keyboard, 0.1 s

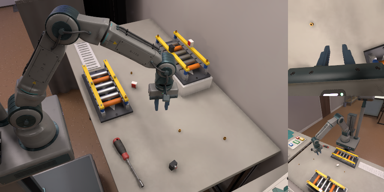R 78 728 639, -1 100 0, -99 -1 -11, 30. Base. Camera 843, 0 72 69, 100 -1 0

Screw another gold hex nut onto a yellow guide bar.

> d20 f9 s10 q7
